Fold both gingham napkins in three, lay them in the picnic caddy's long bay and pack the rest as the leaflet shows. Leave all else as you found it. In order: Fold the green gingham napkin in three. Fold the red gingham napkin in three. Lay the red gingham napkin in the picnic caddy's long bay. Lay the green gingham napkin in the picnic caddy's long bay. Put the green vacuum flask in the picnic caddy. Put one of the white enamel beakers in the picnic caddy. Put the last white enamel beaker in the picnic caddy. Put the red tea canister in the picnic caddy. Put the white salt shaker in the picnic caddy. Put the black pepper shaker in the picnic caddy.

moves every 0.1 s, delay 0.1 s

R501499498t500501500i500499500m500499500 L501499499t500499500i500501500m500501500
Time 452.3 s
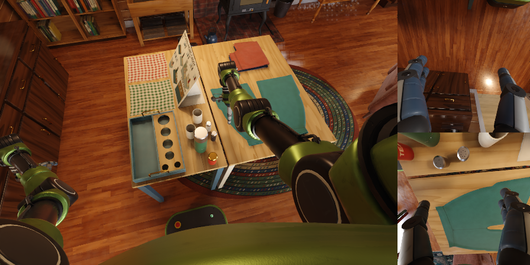C562 R537710394500600500477500597126t500425646i512574647m488574647e544624330 L333710300500600500523500403126t500575645i512426647m488426647e398636267

R504506494501500500500t500509500i500491500m500491500 L507501501503500503500t500491500i500509500m500509500
R507517487502500501500t500512500i500488500m500488500 L517503505507500508500t500488500i500512500m500512500
R513534477503500501500t500511499i500489499m500489499 L531507511511500511500t500489500i500511500m500511500
R517548468504500502500t500510499i500490499m500490499 L543508516513501511500t500489500i500511500m500511500
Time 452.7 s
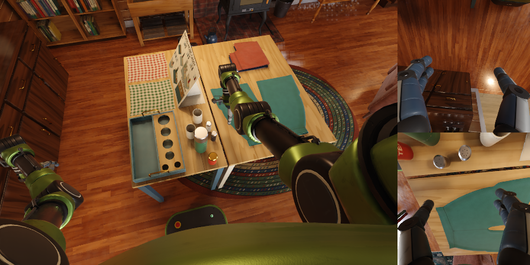C562 R539714391500600502477498597108t500437646i512562647m488562647e545628326 L337711302494600506523507403109t500564646i512438647m488438647e406642263

R518556457507501502500t500511500i500489500m500489500 L552510519513501509500t500489500i500511500m500511500
R516556446511501502500t500512500i500488500m500488500 L558511521512501506500t500489500i500511500m500511500
R510544436514501503500t500512500i500488500m500488500 L560511521511501504500t500489500i500511500m500511500
R503526428516501503500t500512500i500488500m500488500 L559510520510501501500t500489500i500511500m500511500
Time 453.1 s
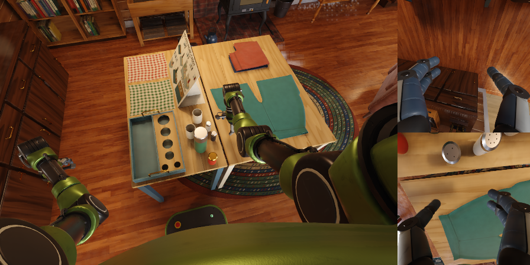C562 R543732376497599511478489597080t500451645i512548647m488548647e548643306 L353714309485597519521521405083t500550646i512451647m488451647e421650256

R495505424516501503500t500512500i500488500m500488500 L558508518509501499500t500489500i500511500m500511500
R488484424516501504500t500512500i500488500m500488500 L559506517508502498500t500489500i500511500m500511500
R482467427515500504500t500502500i500498500m500498500 L562504516507502498500t500489500i500511500m500511500
R478455431514500505500t500510498i500492499m500492499 L564503514508502498500t500494499i500505499m500505499
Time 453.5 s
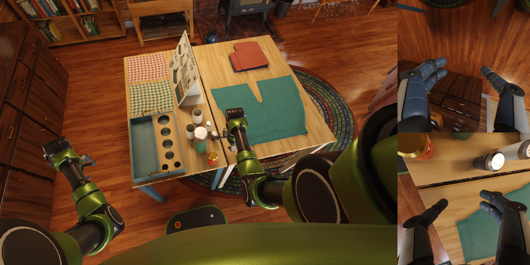C562 R541730354494596528479471593056t500463646i512536647m488536647e551655270 L372717316486595528520530407056t500537646i512464647m488464647e432654250

R474449435513500505500t500505500i500495500m500495500 L565503513508501498500i500502500m500502500
R469447439510500506500t500510498i500492499m500492499 L566502513508501498500t500495499i500504499m500504499
R461450444508500506500t500500501i500499501m500499501 L566502514506502498500t500486497i500511498m500511498
R449457452507500507500 L566501515505502497500t500498500i500502500m500502500
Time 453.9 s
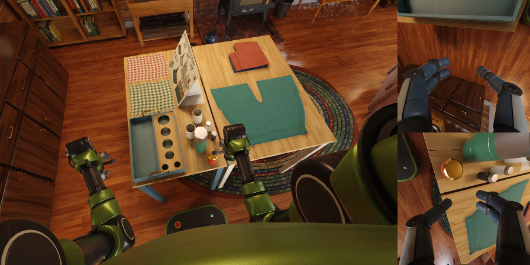C562 R531714335489591540481458589042t500471644i512530646m488530646e556655244 L393717321488593535519537409042t500529644i512470646m488470646e440656243

R437470462505499507500 L565501517504502497500t500503501
R427486477503499506500 L563502519503501497500
R423502491500500504500 L561502519502501497500
R423516505 L558502519502501498500
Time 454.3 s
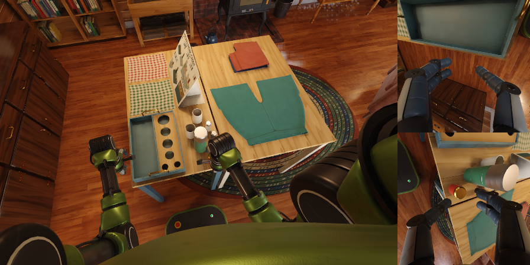C562 R510708326484588545484453587046t500468646i512531647m488531647e563654244 L413718327491592538519540410045t500531645i512469646m488469646e443656240

R430522512497500500500 L551503517
R442521513494500497500 L541505514
R459515510493501495500 L529505509501501499500
R476507505 L517503505
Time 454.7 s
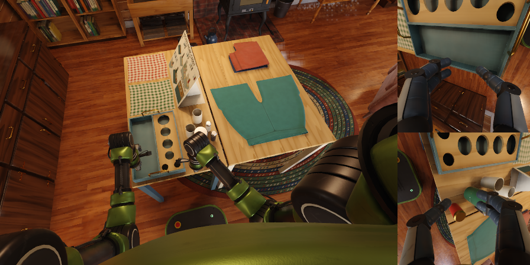C562 R491714329487590541483458589046t500468646i512531647m488531647e554656258 L428719332492591540518540410046t500532645i512469646m488469646e444656240

hold
hold
hold
hold
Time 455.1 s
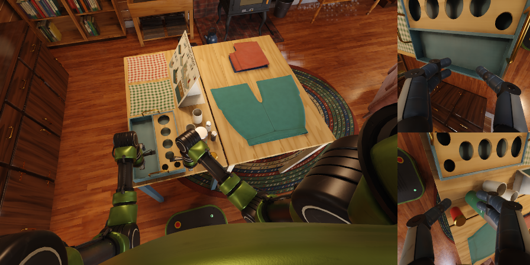C562 R488715329489592539483460590046t500468646i512531647m488531647e551656261 L430720333492591540518541410046t500532645i512469646m488469646e444656241

R500500500
L500500499 B500501499
B499505497
B499510493
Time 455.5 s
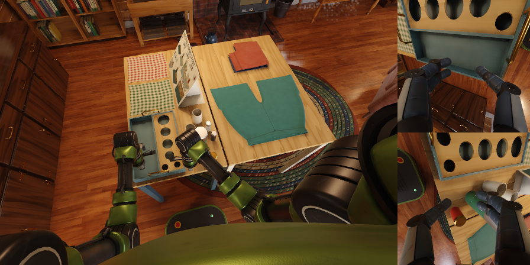C562 R488715329489592538483460590046t500468646i512531647m488531647e550656261 L430720332492591540518541410046t500532645i512469646m488469646e443656240

B498516489
B497522485
B496527481
B496532477
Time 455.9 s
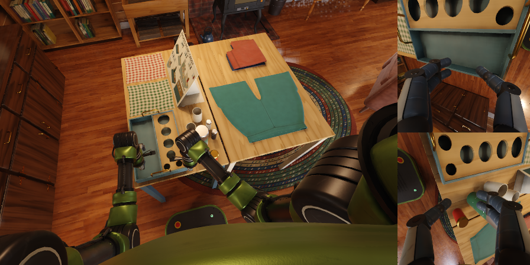C562 R488715329488592538483460590046t500468646i512531647m488531647e550656261 L429720332492591540518541410046t500532645i512469646m488469646e443656240

B496537474
B496542471
B495546468
B494550465
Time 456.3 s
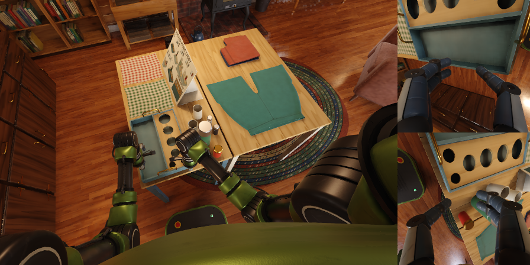C562 R488715330488592538483460590046t500468646i512531647m488531647e550656261 L429720332492591540518541410046t500532645i512469646m488469646e443656240

B494554462
B494557460
B494560458
B494563456
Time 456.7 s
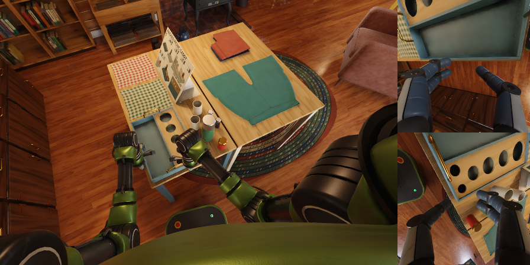C562 R488715330488592538483460590046t500468646i512531647m488531647e550656262 L430720333492591540518541410046t500532645i512469646m488469646e443656241

B494565454
B494566453
B493568453
B493568453
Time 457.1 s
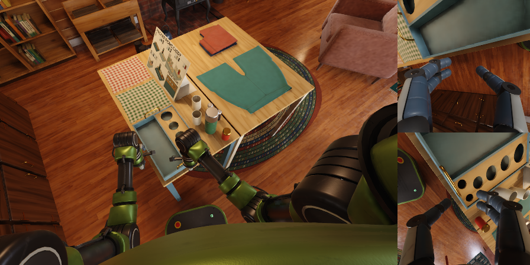C562 R488715330489592538483460590046t500468646i512531647m488531647e550656262 L430720333492591540518541410046t500532645i512469646m488469646e443656241

B493568452
B493568452
B493568453
B494566454
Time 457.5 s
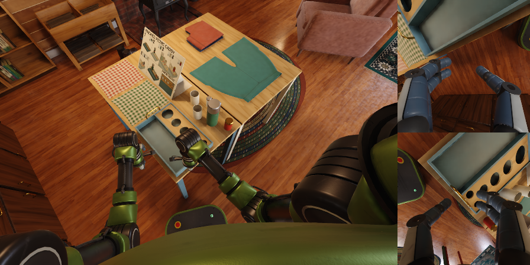C562 R488715330489592539483460590046t500468646i512531647m488531647e551656262 L430720333492591540518541410046t500532645i512469646m488469646e444656241

B494564455
B494562457
B494559458
B494556460
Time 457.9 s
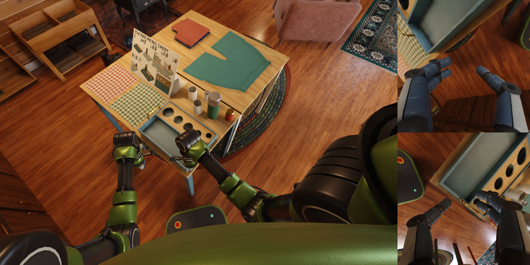C562 R488715330489592539483460590046t500468646i512531647m488531647e551656262 L430720333493591540518541410046t500532645i512469646m488469646e444656241

B494553463
B495549466
B495545469
B496540472
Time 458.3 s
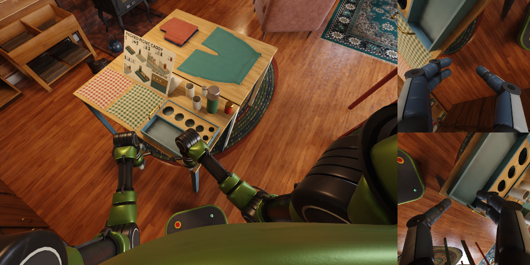C562 R488715330489592539483460590046t500468646i512531647m488531647e551656262 L430720333493591540518541410046t500532645i512469646m488469646e444656241

B496535475
B496530479
B497525482
B498520486
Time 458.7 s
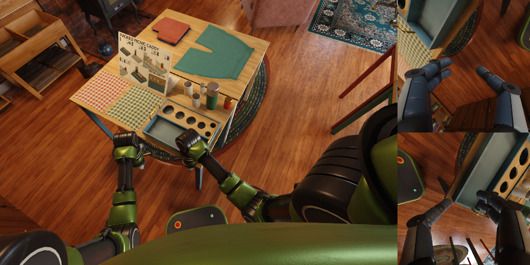C562 R488715330489592539483460590046t500468646i512531647m488531647e552656262 L430720333493591540518541410046t500532645i512469646m488469646e444656241

B498514490
B498508494
B500504497
B502504498
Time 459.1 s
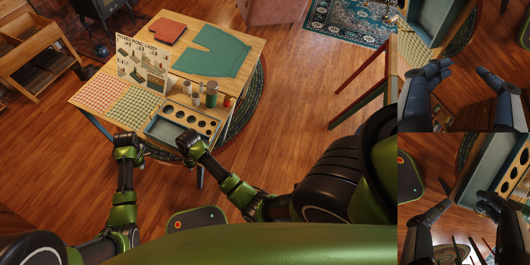C562 R488715330489592539483460590046t500468646i512531647m488531647e552656262 L430720333493591540518541410046t500532645i512469646m488469646e444656241

B504508495
B508514491
B511520488
B514525485
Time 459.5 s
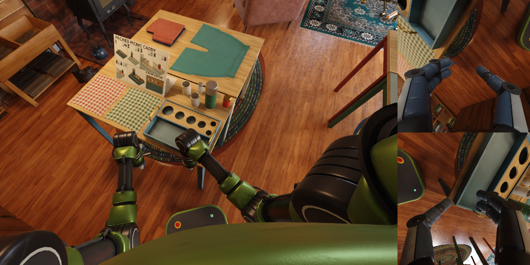C562 R487715330488592538483460590046t500468646i512531647m488531647e549656262 L429720333492591540518541410046t500532645i512469646m488469646e442656241

B517530481
B520535478
B522540475
B524544473
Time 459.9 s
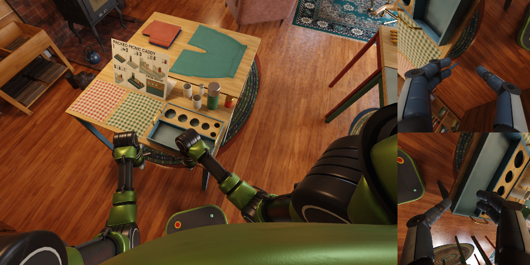C562 R488715330488592538483460590046t500468646i512531647m488531647e550656262 L430720333492591540518541410046t500532645i512469646m488469646e443656241

B527547470
B529551468
B531554466
B533557464
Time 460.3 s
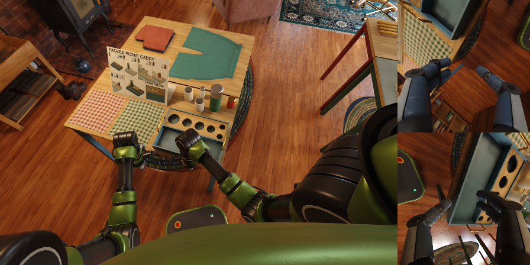C562 R488715330488592539483460590046t500468646i512531647m488531647e550656262 L430720333492591540518541410046t500532645i512469646m488469646e443656241

B534558463
B535560462
B536561461
B536562460
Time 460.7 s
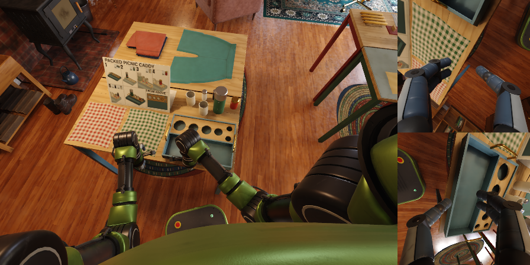C562 R488715330489592539483460590046t500468646i512531647m488531647e551656262 L430720333493591540518541410046t500532645i512469646m488469646e444656241

B536562460
B536562461
B535561462
B534560462
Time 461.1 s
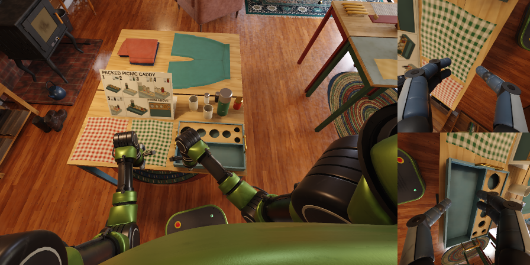C562 R488715330489592538483460590046t500468646i512531647m488531647e551656262 L430720333493591540518541410046t500532645i512469646m488469646e444656241

B534558463
B532556465
B530553467
B529550468
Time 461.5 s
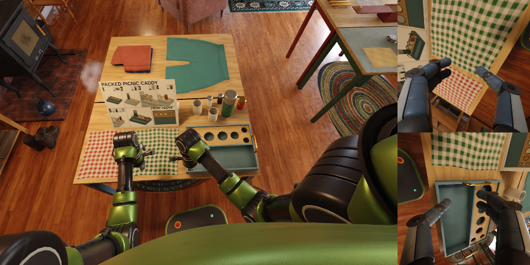C562 R488715330489592538483460590046t500468646i512531647m488531647e551656261 L430720332493591540518541410046t500532645i512469646m488469646e444656241

B527546471
B524542473
B521538476
B518533479
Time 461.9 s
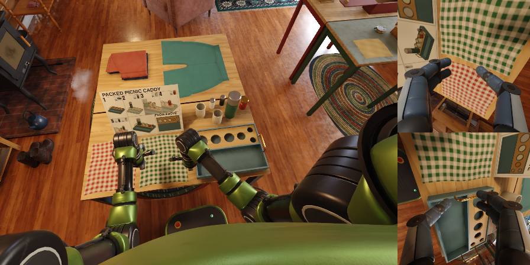C562 R489715329489592538483460590046t500468646i512531647m488531647e552656261 L430720332493591540518541410046t500532645i512469646m488469646e445656240

B516528482
B513523485
B510518489
B507513493
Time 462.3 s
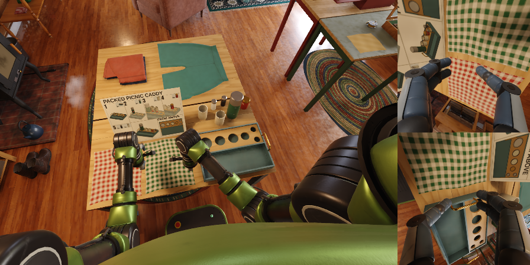C562 R489715329489592538483460590046t500468646i512531647m488531647e552656261 L431720332493591540518541410046t500532645i512469646m488469646e445656240

B504507496
hold
hold
L502499499
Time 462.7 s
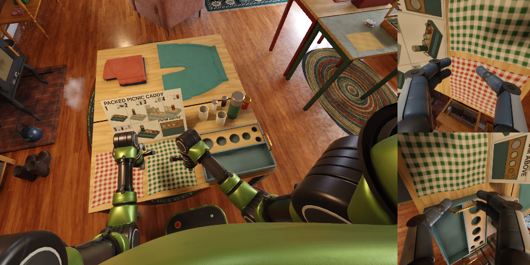C562 R488715329489592538483460590046t500468646i512531647m488531647e551656261 L430720332493591540518541410046t500532645i512469646m488469646e444656240

R501504499e499505501 L501504500e500504502
R499512500e499513501 L499512500e500513501
R499522500e499521501 L499522500e500521501
R499528500e499526501 L500528499e500526500
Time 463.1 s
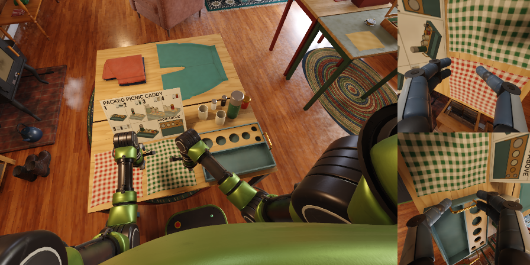C562 R488715330489592538483460590046t500468646i512531647m488531647e551656261 L430720333493591540518541410046t500532645i512469646m488469646e444656241

R500529499e500528500 L501528499e500528500
R501524499e500527500 L501524499e500527500
R501516499e500519500 L501515499e500519500
R501507499
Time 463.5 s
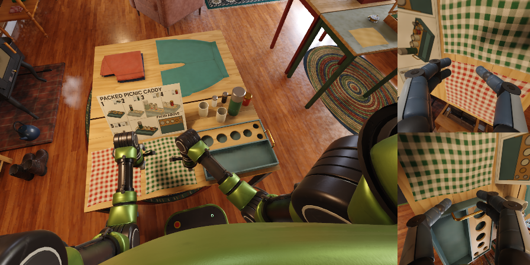C562 R488715330489592538483460590046t500468646i512531647m488531647e551656261 L430720332493591540518541410046t500532645i512469646m488469646e444656241

hold
L500501499
hold
hold
